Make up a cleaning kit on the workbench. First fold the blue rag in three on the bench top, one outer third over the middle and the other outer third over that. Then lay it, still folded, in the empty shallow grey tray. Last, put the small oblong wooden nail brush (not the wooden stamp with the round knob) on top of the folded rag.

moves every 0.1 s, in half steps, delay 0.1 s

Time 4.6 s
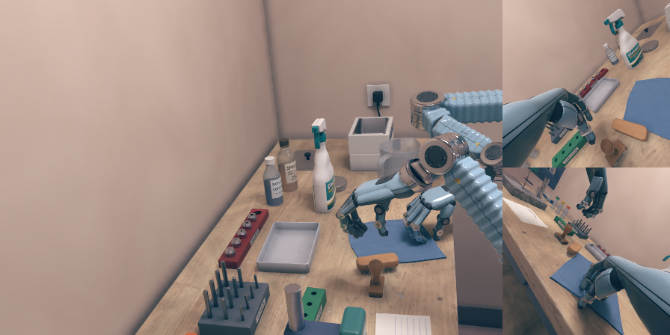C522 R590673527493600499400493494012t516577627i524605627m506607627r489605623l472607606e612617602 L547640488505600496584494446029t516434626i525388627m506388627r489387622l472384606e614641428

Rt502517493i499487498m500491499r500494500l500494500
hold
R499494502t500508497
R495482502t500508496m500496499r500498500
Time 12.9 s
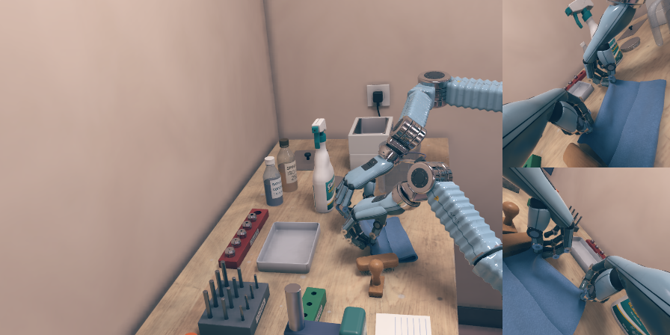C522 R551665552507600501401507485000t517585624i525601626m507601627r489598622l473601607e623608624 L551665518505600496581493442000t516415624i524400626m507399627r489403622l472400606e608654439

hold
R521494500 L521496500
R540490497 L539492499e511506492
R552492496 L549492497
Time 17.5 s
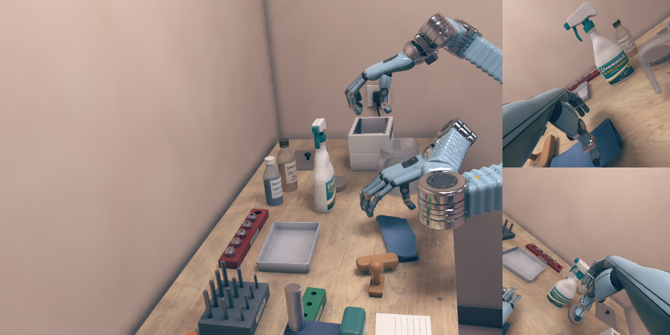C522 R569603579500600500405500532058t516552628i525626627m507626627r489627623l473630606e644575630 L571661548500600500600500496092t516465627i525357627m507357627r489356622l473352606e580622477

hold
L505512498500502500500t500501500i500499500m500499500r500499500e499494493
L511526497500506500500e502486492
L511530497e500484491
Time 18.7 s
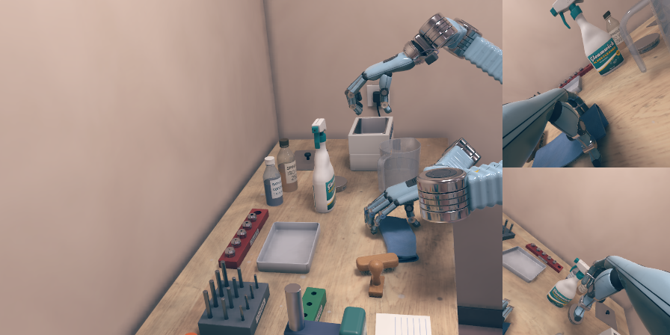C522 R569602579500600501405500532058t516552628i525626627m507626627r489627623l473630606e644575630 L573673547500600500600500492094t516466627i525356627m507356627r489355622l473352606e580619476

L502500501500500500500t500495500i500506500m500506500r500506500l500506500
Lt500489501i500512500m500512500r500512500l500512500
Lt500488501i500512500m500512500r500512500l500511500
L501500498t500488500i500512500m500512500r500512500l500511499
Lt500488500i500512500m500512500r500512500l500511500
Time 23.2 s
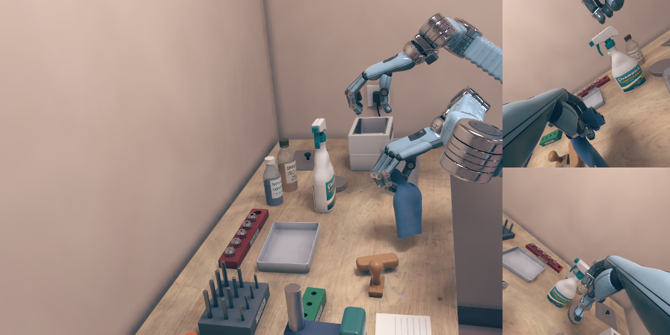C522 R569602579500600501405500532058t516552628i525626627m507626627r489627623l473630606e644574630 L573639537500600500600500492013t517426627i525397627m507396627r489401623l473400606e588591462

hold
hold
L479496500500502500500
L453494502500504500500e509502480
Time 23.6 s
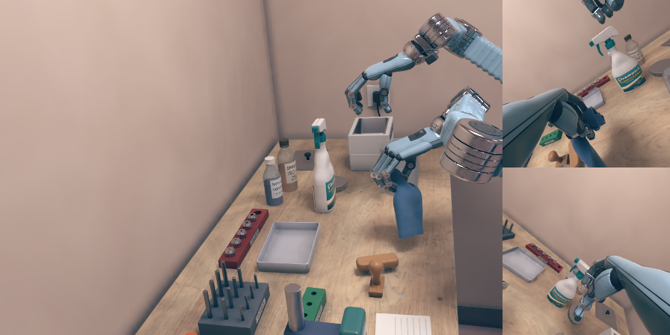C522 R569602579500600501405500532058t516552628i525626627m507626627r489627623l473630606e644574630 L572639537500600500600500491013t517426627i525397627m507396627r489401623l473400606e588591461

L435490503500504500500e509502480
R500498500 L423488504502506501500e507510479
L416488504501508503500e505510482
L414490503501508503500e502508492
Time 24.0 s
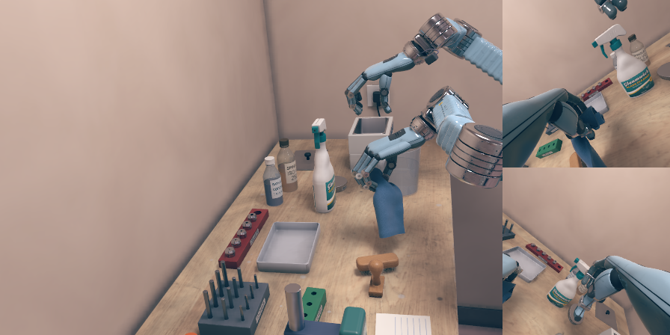C522 R569602579500600500405500532058t516552628i525626627m507626627r489627623l473630606e644575630 L557637538501600500599499487013t517426627i525397627m507396627r489401623l473400606e590593457

L414494503502506501500
L414498503502506501500
L414500503501506503500
L413500505501506503500
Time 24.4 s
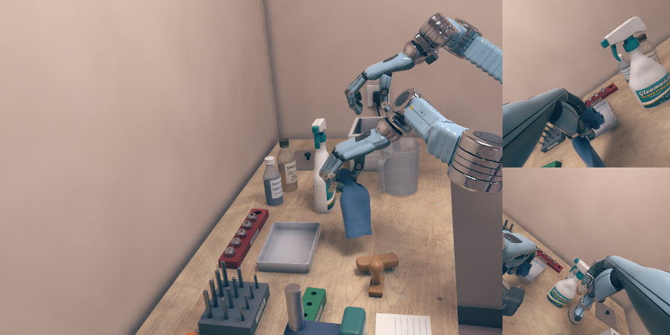C522 R569602579500600501405500532058t516552628i525626627m507626627r489627623l473630606e644574630 L537636539501600499598499482013t517426627i525397627m507396627r489401623l473400606e588595458

L413502505501508503500
L414506503501508503500e490512519
L416510504501506503500e488514523
L420510504503506504500e485518528
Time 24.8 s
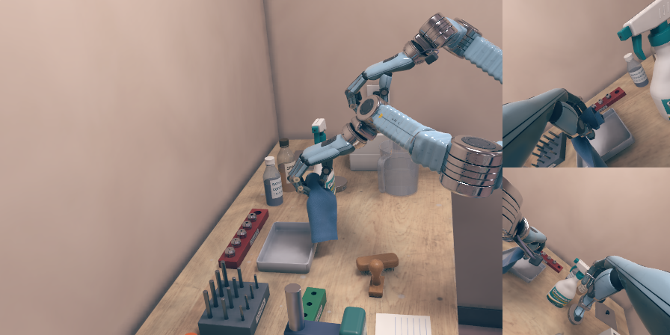C522 R569602579500600501405500532058t516552628i525626627m507626627r489627623l473630606e644575630 L518637540501600499597499477013t517426627i525397627m507396627r489402623l473400606e585598463

L435508503e490512522
L455504503501504503500
L478502502
hold
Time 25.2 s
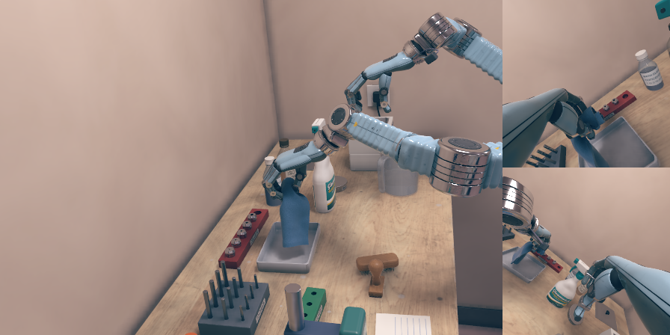C522 R569602579500600501405500532058t516552628i525626627m507626627r489627623l473630606e644574630 L505639541501600499596499473013t517426627i525397627m507396627r489402623l473400606e583600467

L499500502
hold
L502498501
hold
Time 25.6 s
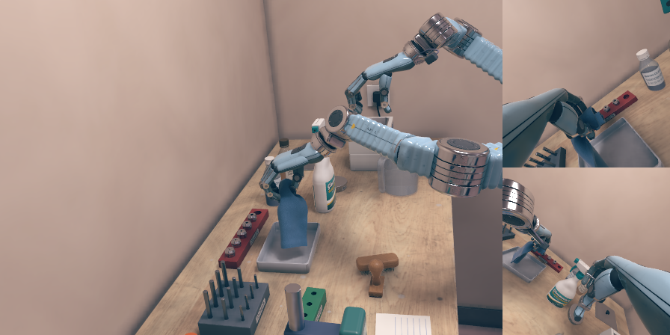C522 R569602579500600501405500532058t516552628i525626627m507626627r489627623l473630606e644574630 L505639541500600500596500473013t517426627i525397627m507396627r489402623l473400606e583601467

hold
hold
hold
hold
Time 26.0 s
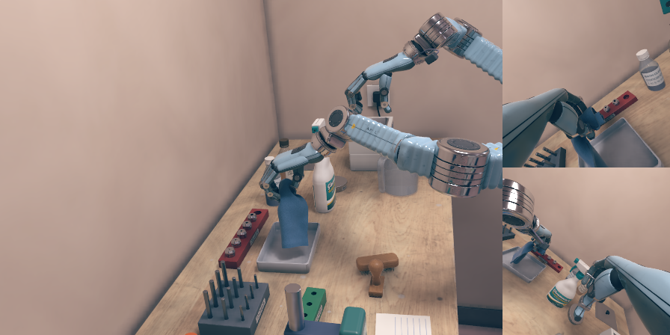C522 R569602579500600501405500532058t516552628i525626627m507626627r489627623l473630606e644574630 L505639541500600500596500473013t517426627i525397627m507396627r489402623l473400606e583601467

hold
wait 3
L498504492500506500500
L495510484500514500500
L495512477502516501500
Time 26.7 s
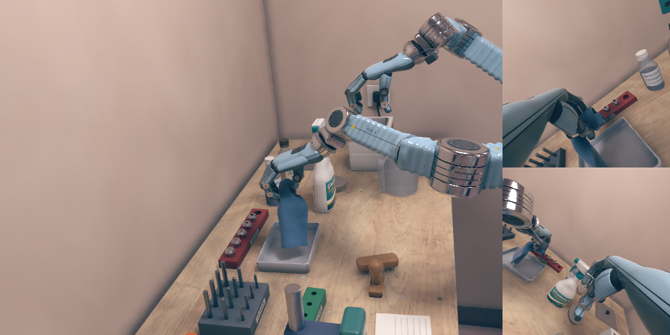C522 R569602579500600500405500532058t516552628i525626627m507626627r489627623l473630606e644574630 L504640540500600499595500470013t517426627i525397627m507396627r489402623l473400606e584601465

L495512475502516501500
L495514477500518500500
L494514478500518500500
L495514477500516500500
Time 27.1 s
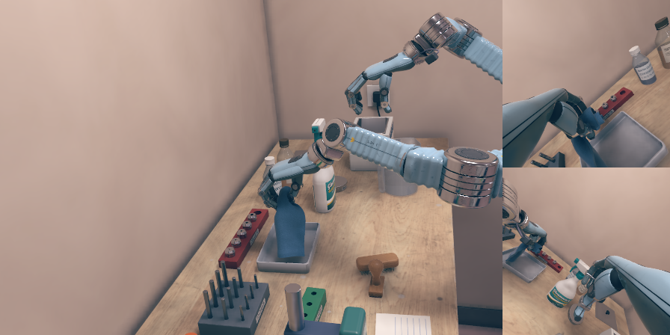C522 R569602579500600500405500532058t516552628i525626627m507626627r489627623l473630606e644574630 L503643535500600500591500458013t517426627i525397627m507396627r489402623l473400606e586604459

L495516479500516500500
L498524495
L505534512500500500500
L511538526500492500500
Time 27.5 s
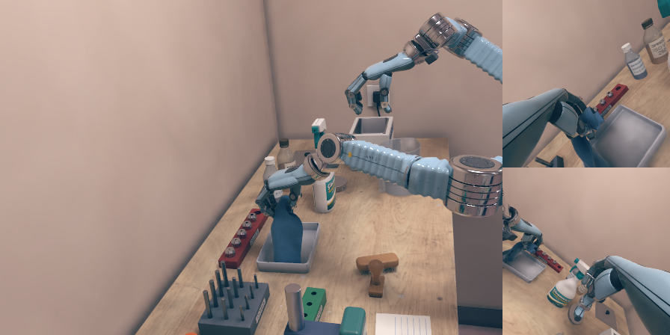C522 R569602579500600501405500532058t516552628i525626627m507626627r489627623l473630606e644574630 L502648532500600500587500450013t517426627i525397627m507396627r489402623l473400606e586607458

L513540534500486500500
L514540537500484500500
L512538536500484500500
L512540536500486500500e488512530
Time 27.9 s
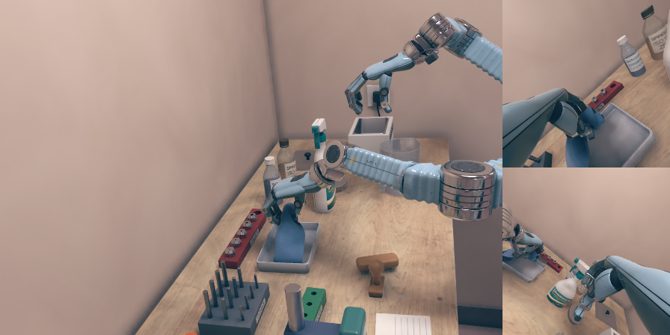C522 R569602579500600501405500532058t516552628i525626627m507626627r489627623l473630606e644574630 L505657540500600500591500459013t517426627i525397627m507396627r489402623l473400606e583611463

L513540534500486500500
L511538526500486500500
L506538515500488500500
L502534508500492500500
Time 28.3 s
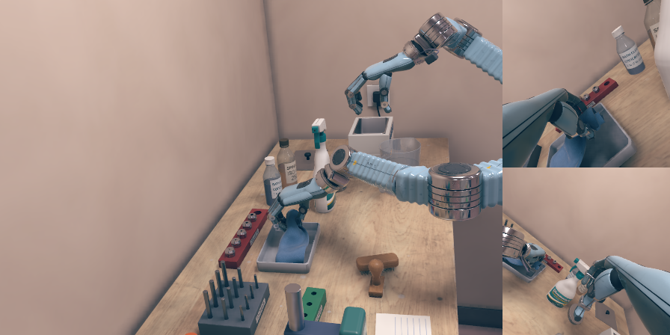C522 R569602579500600501405500532058t516552628i525626627m507626627r489627623l473630606e644574630 L507666546500600500595500469013t516426627i525397627m507396627r489402623l473400606e581614469

L503528504500494500500t500499500
L502516501t500503501i500496500m500497500r500495500l500494501
Lt500510502i500489500m500489500r500488501l500487501
Lt500514501i500484500m500485500r500481500l500483500
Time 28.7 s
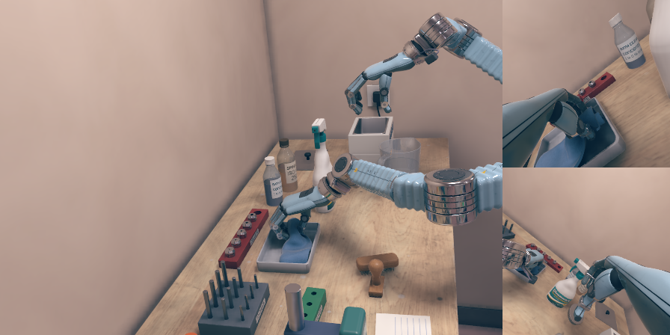C522 R569602579500600501405500532058t516552628i525626627m507626627r489627623l473630606e644574630 L507671547500600500596500473017t516428627i525394627m507394627r489399623l472396607e581617470

Lt500512499m500488500r500484500l500484498
Lt500508499r500490499l500489499
Lt500506500
Lt500502499l500498500
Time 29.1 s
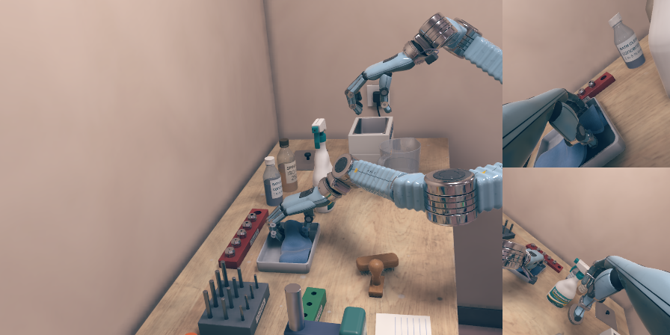C522 R569602579500600501405500532058t516552628i525626627m507626627r489627623l473630606e644574630 L507671547500600500596500473047t516444630i525380627m507380627r489380623l472377606e581617470

Lt500497498
L500498500500498500500t500502500i500502500m500501500r500503500l500504500
Lt500495500i500508500m499505500r500508500l500508500
Lt501488500i499512499m499508500r500508500l500508500
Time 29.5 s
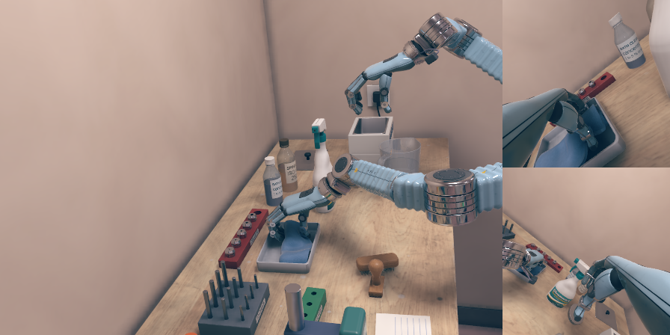C522 R569602579500600501405500532058t516552628i525626627m507626627r489627623l473630606e644574630 L507671547500600500596500474047t516444628i525381627m507381627r489381622l472379606e581617470

Lt501490499i499508499m500505499
L501496498t500501500i500497500m500497500r500495501l500495501
L501492498t500517500i501481502m500484501r500483501l501487501
L500488500t500524500i501475501m500480502r500478500l500477500
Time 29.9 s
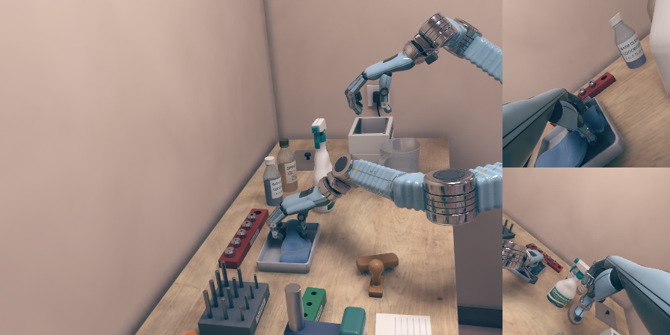C522 R569602579500600501405500532058t516552628i525626627m507626627r489627623l473630606e644574630 L507671547500600500597500474036t516438628i524387627m506384627r489384623l472381607e581616470

L502488501t500519499i500479499m500482499r500483499l501484499
L502488501m500490499r500490499l500492499
L500486500l500495499
L500488500i500499500
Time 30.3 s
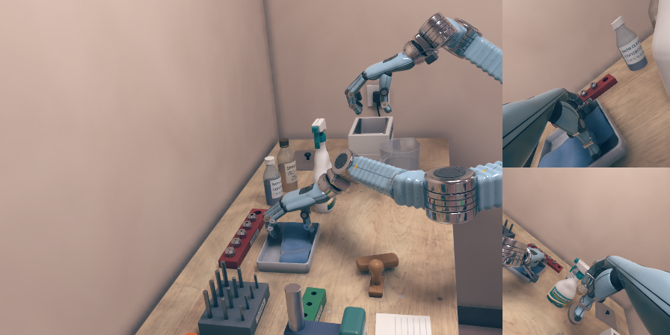C522 R569602579500600501405500532058t516552628i525626627m507626627r489627623l473630606e644574630 L507668547500600500597500474080t516459627i525362627m506363627r489362623l473362607e581615470

L501490498
L503492499
L502492501
hold
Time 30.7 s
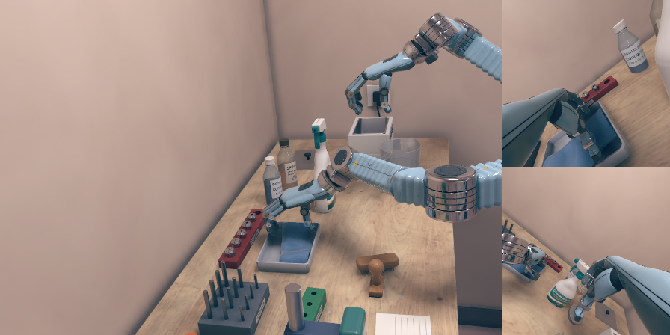C522 R569602579500600501405500532058t516552628i525626627m507626627r489627623l473630606e644574630 L507666547500600500597500474081t516459627i525362627m506362627r489362623l472358606e581614470

hold
hold
L500478500
L501454498
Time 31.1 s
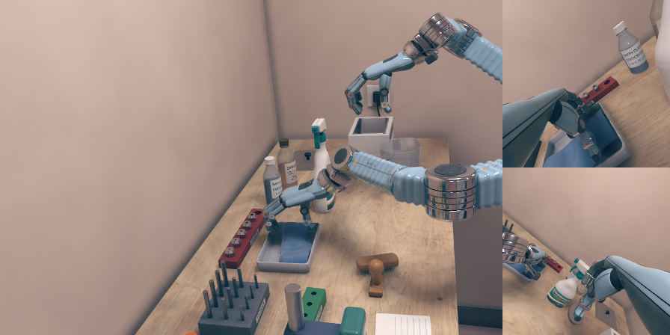C522 R569602579500600501405500532058t516552628i525626627m507626627r489627623l473630606e644574630 L507664547500600500597500474081t516459627i525362627m506362627r489362623l472358606e581614470

L506440494e503464495
L513440489497498501500t500506499i500495500m500494500r500494500l500495500
L532454470493494501500t500512501i500485500m500483500r500487500l499484494
L554470450488490501500t500514500i500488500l500490498
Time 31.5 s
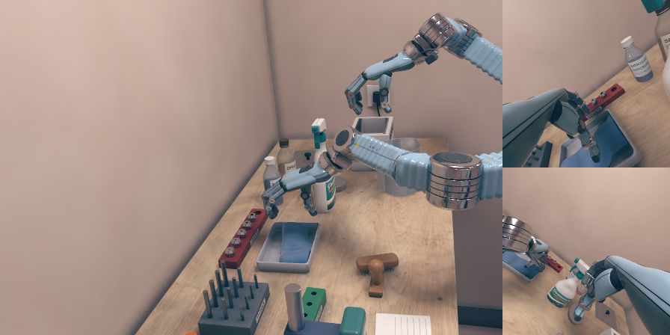C522 R569602579500600500405500532058t516552628i525626627m507626627r489627623l473630606e644575630 L511652543500600498597500476094t516465628i525355628m506354628r489355623l472350605e583606467

L568484437486488501500t500513499i500490500r500491499l500496499
L574492431484486500500t500509498r500494499l501502503
L576498427484486500500m500499500l501502502e526476453
L578498428484486500500r500498500l500500501e530472457
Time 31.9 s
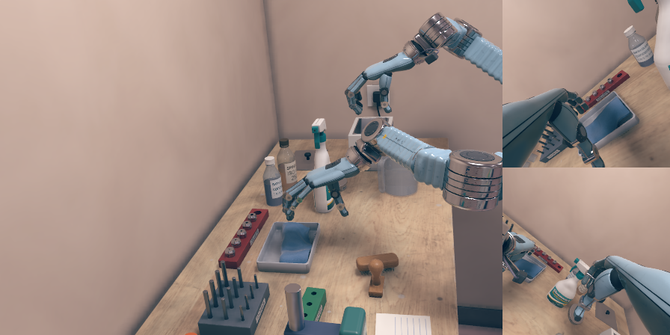C522 R569602579500600500405500532058t516552628i525626627m507626627r489627623l473630606e644575630 L526650528498599487599500486108t516478627i525345627m506345627r489345622l472346605e588602455

L579504427483484498500l500498498
L576510427483484498500t500499500
L572518430483486498500t500499500
L568522437485488499500l499497498
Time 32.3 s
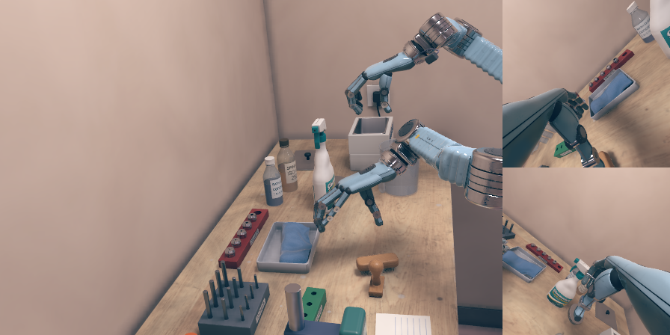C522 R569602579500600500405500532058t516552628i525626627m507626627r489627623l473630606e644574630 L543651511499597476600500497108t516477627i525345628m506345627r489344622l473347605e594599446

L554520452487490500500
L536514467489492499500
L518508483
hold
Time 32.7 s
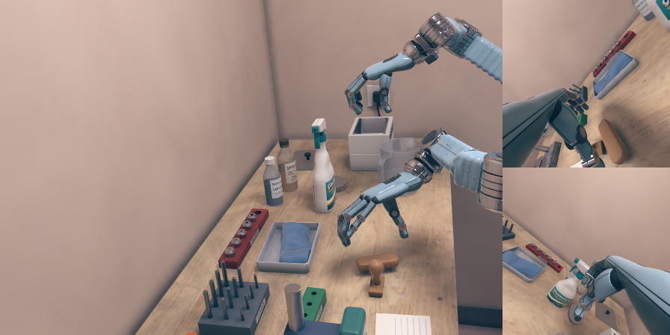C522 R569602579500600500405500532058t516552628i525626627m507626627r489627623l473630606e644574630 L552654503500595469600501503108t516477626i525345628m506345627r489344622l472344603e596599443

hold
hold
L500516500
L500532500
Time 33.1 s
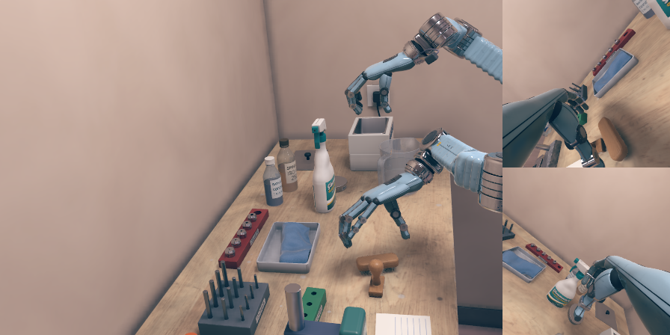C522 R569602579500600501405500532058t516552628i525626627m507626627r489627623l473630606e644574630 L552656503501595469600500503108t516477626i525345628m506345627r489344622l472344603e596600443

L500538500
L502538501
L502534501e494508503
L501532498e496508503
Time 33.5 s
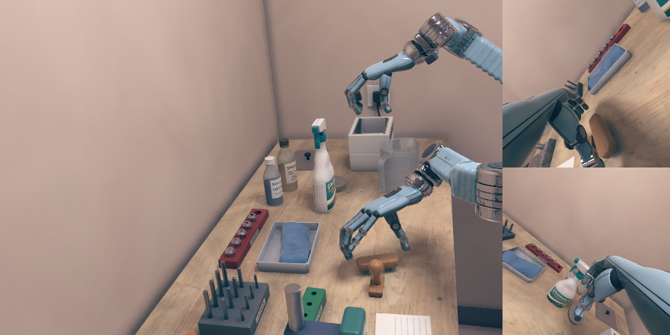C522 R569602579500600501405500532058t516552628i525626627m507626627r489627623l473630606e644574630 L552664503501595469600500503108t516477626i525345628m506345627r489344622l472344603e594603444

L500528500
L502526501
L502514501
hold
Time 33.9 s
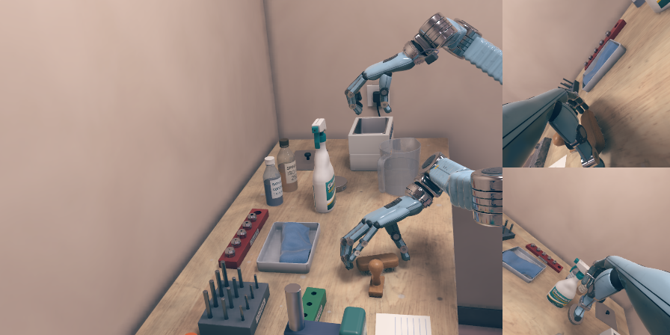C522 R569602579500600501405500532058t516552628i525626627m507626627r489627623l473630606e644575630 L552670503501595469600500503108t516477626i525345628m506345627r489344622l472344603e593606445

hold
Lt500493501i500512500m500512500r500512500l500509503
Lt500491502
Lt500489500i500511500m500512500r500512500l500507501
Lm500505500l500505500
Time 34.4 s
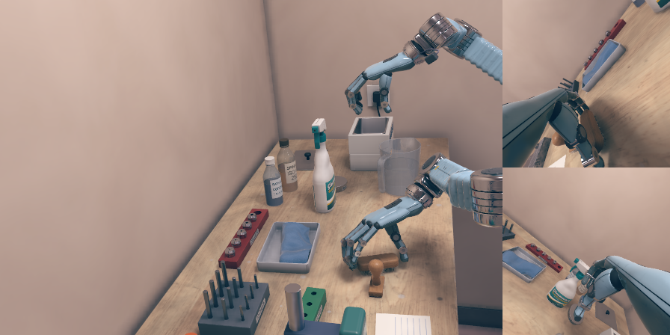C522 R569602579500600501405500532058t516552628i525626627m507626627r489627623l473630606e644575630 L552670503501595469600500503097t516470628i525356628m506356627r489355622l472353606e593606445

Li500504500m500504500r500504500
Lt500496501i500502500m501500500r500504500l500504500
Lt501492501i500505501m500502500
Lt501489502i499508502m500504500
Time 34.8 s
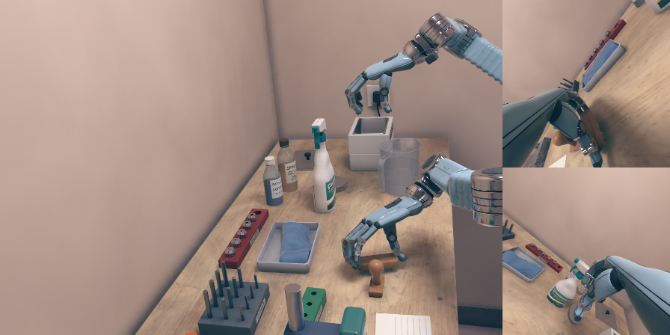C522 R569602579500600501405500532058t516552628i525626627m507626627r489627623l473630606e644575630 L552669503501595469600500503094t516468628i525357627m507357627r489361622l472359607e593606445

hold
Lt501490503i499509502m500506501r500501500l500501500
hold
hold
